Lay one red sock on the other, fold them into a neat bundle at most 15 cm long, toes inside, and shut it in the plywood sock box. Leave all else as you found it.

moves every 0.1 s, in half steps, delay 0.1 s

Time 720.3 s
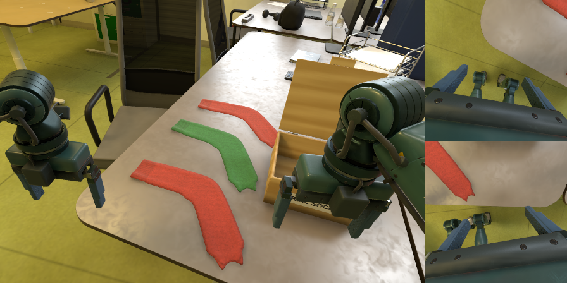C538 R546583310501600500599499489110e573560248 L439599331500600500599500489110e368552305

hold
B501501498
B505505493
B511509485
B518514478
B523519471
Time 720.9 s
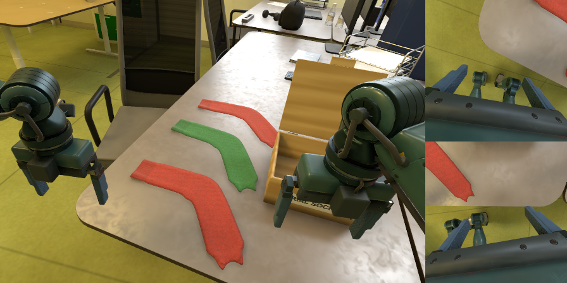C538 R547583310501600500599499486110e572560247 L440599334500600500599500486110e368552309

B528523465
B532526459
B536528454
B539530449
B542532446
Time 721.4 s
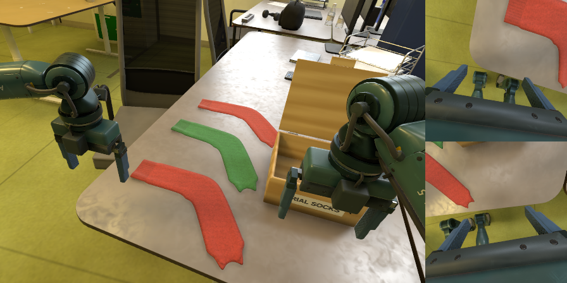C538 R550583312501600500595499470110e564560246 L448599354500600500595500470110e374552343

B545534443
B546535442
B546536441
B545535442
B544534444
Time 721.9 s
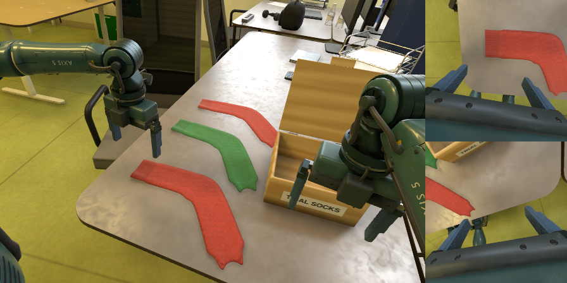C538 R554583314501600500587499450110e553560246 L464599376500600500587500450110e389552381

B543533445
B540531449
B537529453
B533526458
B528523463
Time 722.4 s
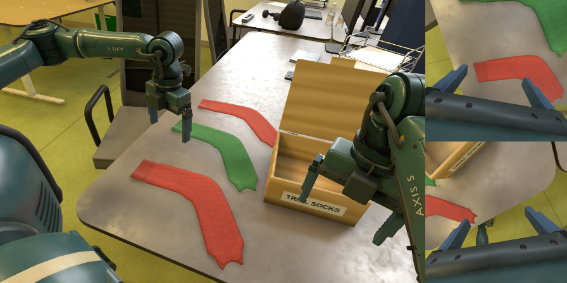C538 R558583315501600500576499435110e545560248 L481599393500600500576500435110e409552411

B523519469
B518515476
B513511483
B507506491
hold
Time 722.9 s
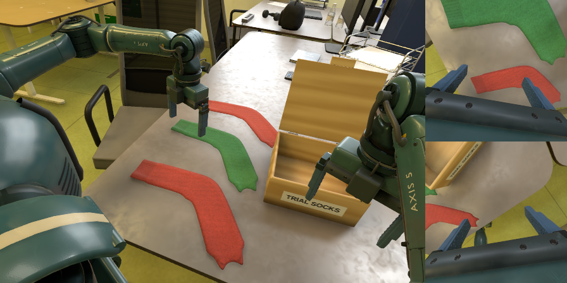C538 R560583315501600500570499429110e542560250 L490599399500600500571500429110e419552423

hold
hold
hold
hold
R494502522502500498460 L500504512502498500460
R487504547505500495460e505486524 L501506524504496497460
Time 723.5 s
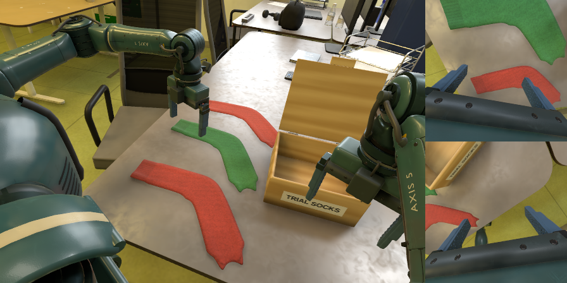C538 R560583315501600500570499429110e542560250 L490599399500600500571500429110e419552423

R479508578508500490460e507472535 L503512544505492495460
R475508597512500487460 L504514558509490494460
R471508610514500487460 L506516570511488494460
R471510612514500489460 L507516576511488494460
R471512610512502487500 L506520578511488494500
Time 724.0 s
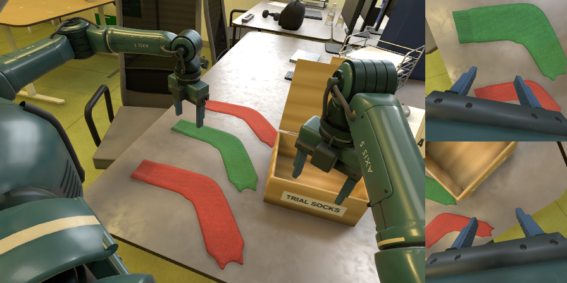C538 R554585339510599509570499429067e544557266 L491602413505600508577501436066e415554425

R469514610512502487500 L506518578513488491500e483498507
R469512612514500487500 L504516579513486491500e485502507
R469508610514500487500 L502516579513486491500e489506506
R471510610514500487500e486506584 L502518579513488493500
R473510609514500487500 L502514581513488493500
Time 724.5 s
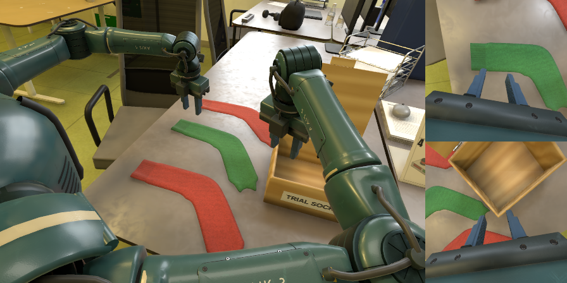C538 R546588366521596518569499428041e544556284 L492607432509598518583502445040e412555426

R477516611514500487500 L504514579513486491500
R482520612515500485500 L505514576513486491500
R487534611515500485500 L503516575511488494500
R497542607517502484500 L505514575511488494500
R506552601517502484500 L506514578513486491500
